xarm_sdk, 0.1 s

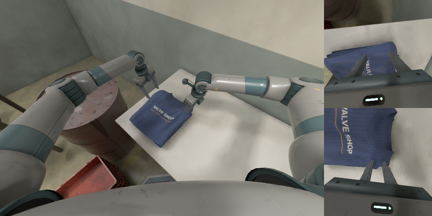R 546 -216 920, 10 5 -99, 58 -81 2, 33. L 689 6 946, -2 -26 -96, 72 -68 17, 84. Base. Head -5 55. Camera 129 -8 1558, 57 -5 -82, -9 -100 0
right.set_servo_cartesian([546.2, -216.0, 919.7, 179.1, -6.2, 35.8])
right.set_gripper_position(221)
left.set_servo_cartesian([688.8, 6.3, 946.4, 170.1, 11.9, 44.6])
left.set_gripper_position(558)
base.move(0.0, 0.0, 0.0)
head.move(-5.1, 55.0)

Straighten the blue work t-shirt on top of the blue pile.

right.set_servo_cartesian([547.6, -213.8, 897.6, 179.1, -6.1, 36.2])
left.set_servo_cartesian([688.7, 6.0, 946.4, 170.1, 11.9, 44.6])
head.move(-5.2, 54.9)
